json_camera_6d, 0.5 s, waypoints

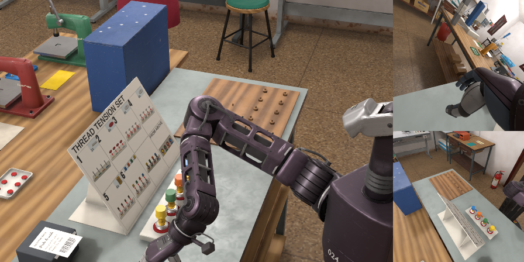R -77 336 1273, 1 83 56, -96 17 -23, 44, tips 13 11 105, 18 68 105, 3 68 106, -11 68 102, -24 70 91. Base. Camera 1127, -2 -82 -57
{"arm": {"position": [-0.077, 0.336, 1.273], "rotation": [0.284, 0.534, -0.797, -0.959, 0.170, -0.228], "gripper": 0.044, "thumb": [0.013, 0.011, 0.105], "index": [0.018, 0.068, 0.105], "middle": [0.003, 0.068, 0.106], "ring": [-0.011, 0.068, 0.102], "little": [-0.024, 0.070, 0.091]}, "base": [0.000, 0.000, 0.000]}

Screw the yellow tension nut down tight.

{"arm": {"position": [-0.092, 0.226, 1.442], "rotation": [0.146, 0.557, -0.818, -0.989, 0.094, -0.112], "gripper": 0.044, "thumb": [0.013, 0.011, 0.105], "index": [0.018, 0.068, 0.105], "middle": [0.003, 0.067, 0.106], "ring": [-0.011, 0.068, 0.102], "little": [-0.024, 0.070, 0.091]}, "base": [0.000, 0.000, 0.000]}
